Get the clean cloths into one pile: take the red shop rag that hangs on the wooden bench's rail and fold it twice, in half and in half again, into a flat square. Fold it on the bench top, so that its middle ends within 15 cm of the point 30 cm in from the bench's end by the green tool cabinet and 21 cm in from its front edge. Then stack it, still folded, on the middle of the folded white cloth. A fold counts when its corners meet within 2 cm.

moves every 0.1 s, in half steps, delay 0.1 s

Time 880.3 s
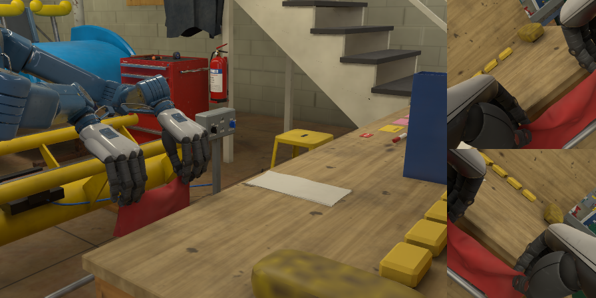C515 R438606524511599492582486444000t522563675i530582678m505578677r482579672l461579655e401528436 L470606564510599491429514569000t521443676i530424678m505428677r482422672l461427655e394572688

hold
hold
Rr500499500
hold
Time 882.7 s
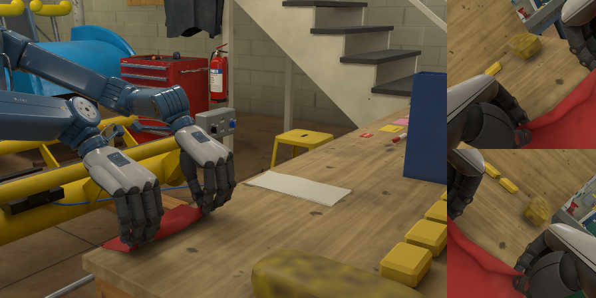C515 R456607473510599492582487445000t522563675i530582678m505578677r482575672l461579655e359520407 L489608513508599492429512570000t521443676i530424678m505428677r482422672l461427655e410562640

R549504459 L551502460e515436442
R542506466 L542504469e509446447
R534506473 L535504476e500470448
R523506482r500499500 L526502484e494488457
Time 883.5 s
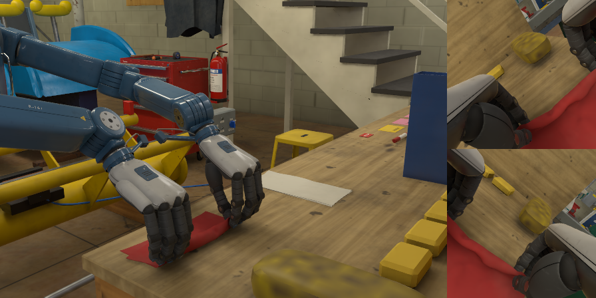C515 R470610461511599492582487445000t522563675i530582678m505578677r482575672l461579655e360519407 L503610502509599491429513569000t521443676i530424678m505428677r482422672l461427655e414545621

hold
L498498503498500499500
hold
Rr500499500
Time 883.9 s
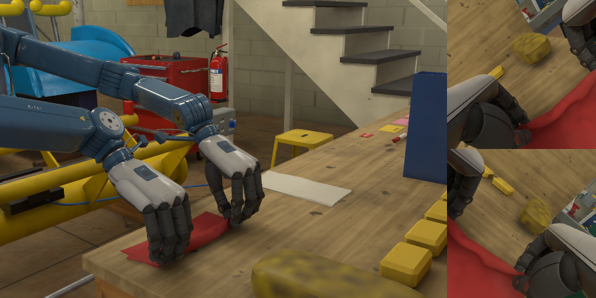C515 R470610461512599492582486445000t522563675i530582678m505578677r482576672l461579655e360519407 L503610502510599490429514569000t521443676i530424678m505428677r482422672l461427655e414546621

R499496502t500503499i500498499m500502500r500503500l499503501 Lt501493498i500504499m500498500r500497500l499496500
Rt500486501i500509500m500513501r500511501l499513502 L499494502t500509500i500490500m500486501r500488501l497485501
R500494500t499470502i500519501m500524501r500527501l499520501 L500494500t500525501i500478500m500473502r500478501l498475501
R501494498t500469502i500520501m501518500r501521500l501523500 L501494498t500529501i500474500m500469501r500483500l500475500
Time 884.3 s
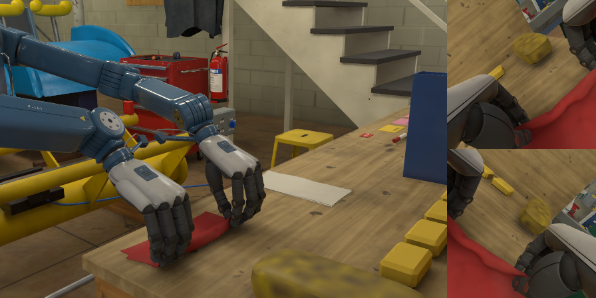C515 R470610461512599492582486445008t522557675i530586677m505586678r482583673l460587656e360519407 L504610502510599490429514569004t521446676i530420678m505420678r482414673l459418656e414546621

R504490495t500477501i500515500m500515500l500515499 L502490497i500480500m500480500r500488500l502480499
R506486495t500490500m500507500r500508499l501510499 L504484495r500492500l502488499
R506476495i500503500 L504474495l501493499e499480477
R505462496500498500500 L502462497r500496500e506462482
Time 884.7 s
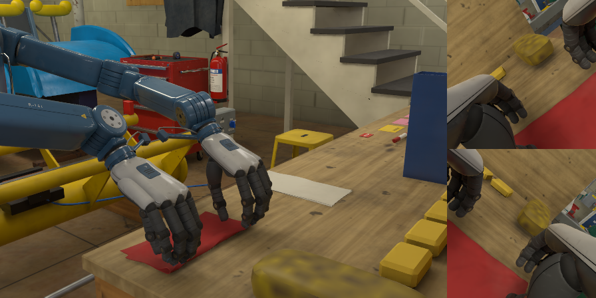C515 R472608460511599492582486445055t521529677i530605678m505605678r483603672l461608655e360519407 L505608501510599490429514569055t521472677i530395678m505395678r482397673l461393655e413545619

R503454500500494500500 L493454503500506497500e511464495
R501454506500486500500 L481454509501514496500
R503464510499476502500 L469466515502522494500
R505480511499470502500 L462480519502530494500
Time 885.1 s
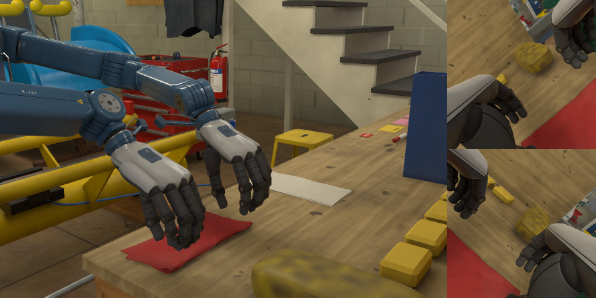C515 R473600460512599493586487451056t521528677i530605678m505605678r482606672l461609655e357517406 L503599501512599490435515574056t521472677i530395678m505395678r482394673l461391655e416537622

R507490510500466503500 L456492520502534494500
R507492510500464503500 L456496520502536494500
R507492510502464501500 L456494520502536494500
R505492511502466501500 L455494522502536494500
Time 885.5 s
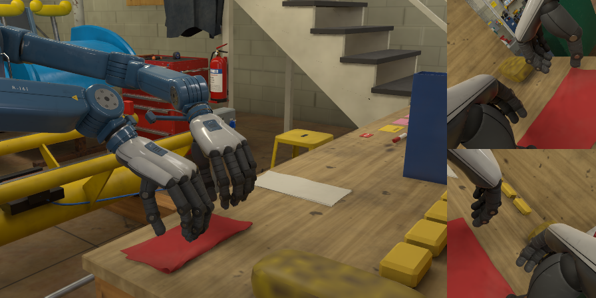C515 R475598462510599495596489476056t521528677i530605678m505605678r482606672l461609655e353516405 L494598505516598489457517588056t521472677i530395678m505395678r482394673l461391655e417539633

R503494510502466501500 L455494522502536494500e502500524
R505494511502464501500 L456496523504536495500e502486524
R507494510500464503500 L458494521504536495500e501494516
R507492510500464503500 L456494520504534495500e498508513
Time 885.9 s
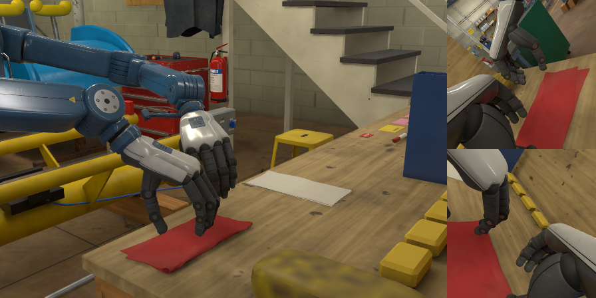C515 R476597464509600497600491502056t521528677i530605678m505605678r482606672l461609655e350516404 L485597509519597486483517597056t521472677i530395678m505395678r482394673l461391655e417538641

R507492510502466501500 L456496520501534496500e496518512
R507492510502466501500 L458496521502536494500
R508494513500464503500 L462494512504536495500
R511496515500464503500e531492508 L464496501504536495500
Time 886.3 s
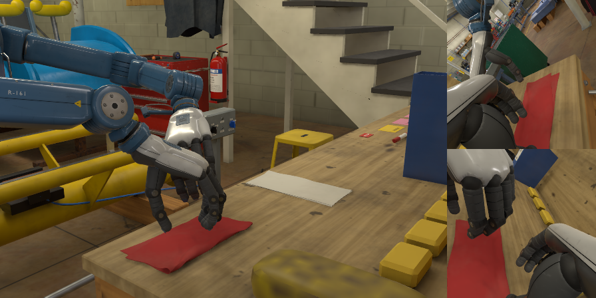C515 R478596467507600499595494529056t521528677i530605678m505605678r482606672l461609655e350516404 L476596512521596483510515598056t521472677i530395678m505395678r482394673l461391655e417540647

R515496521500466503500 L471498489504536495500e498506462
R520496524500466503500 L478500479504536495500e501492447
R520498527502466504500 L483500473505536494500e502478440
R520496527502466504500 L484498471503534492500e502472435
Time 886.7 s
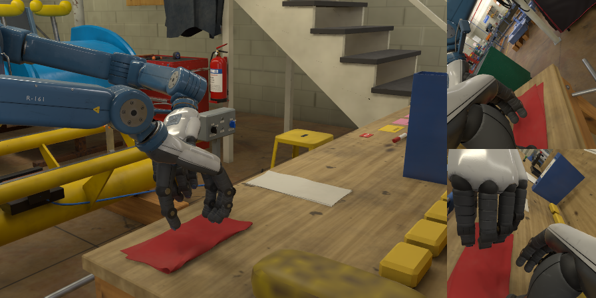C515 R482596471504600500584496554056t521528677i530605678m505605678r482606672l461609655e357515406 L471596509520596479537512592056t521472677i530395678m505395678r482394673l461391655e417540642

R519496526500466503500 L483496473503532492500e499484433
R517496524499468502500e552500523 L483496476503532492500e495494432
R512496521500474500500e546500521 L485498479502526494500e494500437
R510494517502482501500 L491498486502518497500e492496450
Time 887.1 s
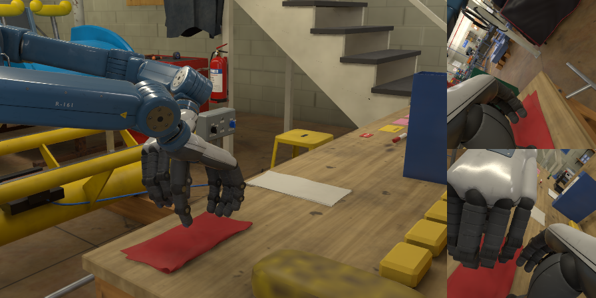C515 R486596476502600501568498573056t521528677i530605678m505605678r482606672l461609655e367515410 L469596502520595476560507580056t521472677i530395678m505395678r482394673l461391655e417536631

R503498510502490501500 L492498494501510498500e493500468
hold
hold
R498494503
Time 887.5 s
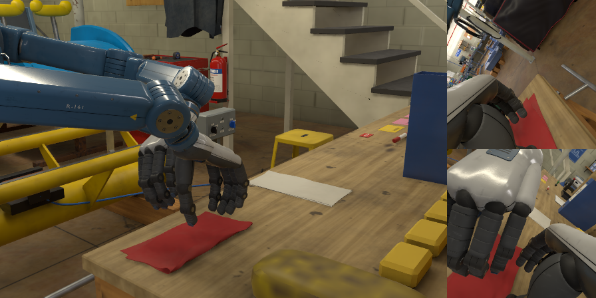C515 R487596478501600502563498578056t521528677i530605678m505605678r482606672l461609655e370515412 L468596500520595475565506576056t521472677i530395678m505395678r482394673l461391655e417536626

hold
hold
R500492503 L497498498500494500500t500497500i500503500m500503500r500503500l500503500
R505486504 L493498493500488503500t500494500i500506500m500506500r500505500l500506500
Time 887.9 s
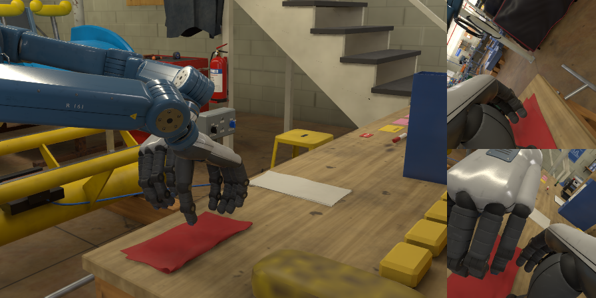C515 R487596478501600502563498578056t521528677i530605678m505605678r482606672l461609655e370515412 L468596500520595476564506577056t521472677i530395678m505395678r482394673l461391655e417536626

R511476505 L489500487501480506500i500506500r500505500
R516468509 L486500482500474507500t500499500i500501500m500501500r500504500l500504500
R519464511 L485500479500470507500t500496499i500503499m500502499
R519462511 L483500476499466509500t500499500i500501500
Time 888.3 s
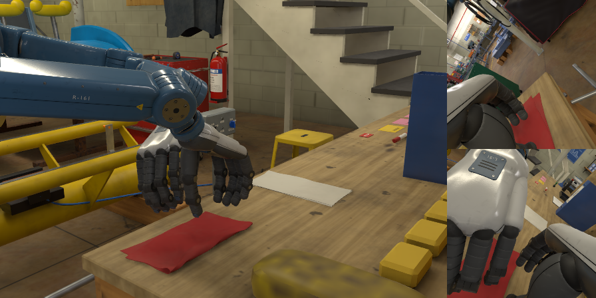C515 R491591479501600502563498578056t521528677i530605678m505605678r482606672l461609655e372514413 L466597497519596480550508586046t521467677i530400678m505400678r482400673l461397655e417536627

R520460510 L483502476499466509500t500499500i500502500e501490496
R522458511 L483500476498466506500t500496500i500503500m500502500
R522460511 L482500477498466506500t500499500i500500499m501500500
R520464510 L482502477497466508500i500499500e499498492
